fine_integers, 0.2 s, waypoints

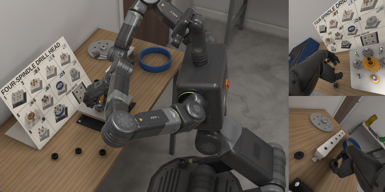R 422 -139 60, 0 1 -100, -1 -100 -1, 10, tips 15 30 124, 15 66 125, 7 44 63, -10 42 56, -22 41 51. L 435 173 162, 0 0 -100, -97 -25 0, 32, tips 15 -23 125, 23 -70 126, 6 -70 125, -10 -40 66, -21 -39 59. Camera -45 1357 1391, 17 -71 -68, -97 -23 0
42234,-13861,5985,-31362,192,-38,1026,1499,2995,12389,1511,6593,12494,662,4450,6295,-1001,4244,5630,-2177,4141,5086,43530,17338,16170,-24798,19199,0,3178,1523,-2322,12472,2347,-7009,12552,602,-6990,12543,-963,-4027,6588,-2115,-3897,5919

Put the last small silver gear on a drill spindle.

42140,-13487,8997,-31445,-357,41,0,1699,3995,12189,1649,5625,12232,663,4459,6297,-1001,4344,5530,-2145,4142,5076,43069,18721,15957,-23945,20270,-1,3192,1549,-2300,12469,2345,-7016,12550,599,-6997,12540,-966,-4039,6596,-2094,-3897,5922
